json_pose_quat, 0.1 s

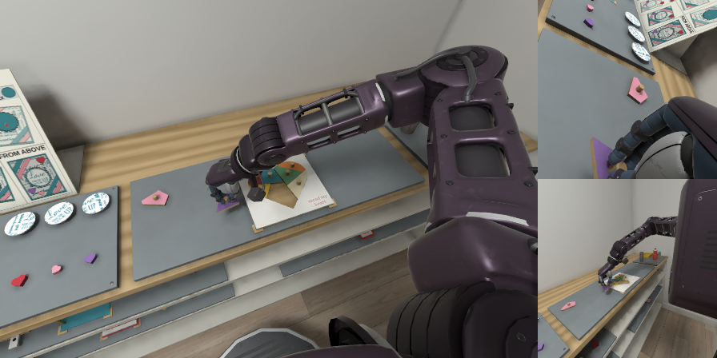R 437 -55 75, 0 0 -100, 55 83 0, 3, tips 12 31 104, 20 46 105, 5 48 105, -9 35 47, -18 35 43. Base. Head -22 52. Camera 121 -30 532, 57 -23 -79, -37 -93 0
{"arm": {"position": [0.437, -0.055, 0.075], "rotation": [0.001, -0.289, -0.957, -0.001], "gripper": 0.003, "thumb": [0.012, 0.031, 0.104], "index": [0.020, 0.046, 0.105], "middle": [0.005, 0.048, 0.105], "ring": [-0.009, 0.035, 0.047], "little": [-0.018, 0.035, 0.043]}, "base": [0.000, 0.000, 0.000], "head": [-0.383, 0.908]}

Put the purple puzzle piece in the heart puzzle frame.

{"arm": {"position": [0.433, -0.077, 0.076], "rotation": [0.002, -0.367, -0.930, -0.001], "gripper": 0.000, "thumb": [0.014, 0.041, 0.101], "index": [0.019, 0.040, 0.103], "middle": [0.005, 0.042, 0.103]}}
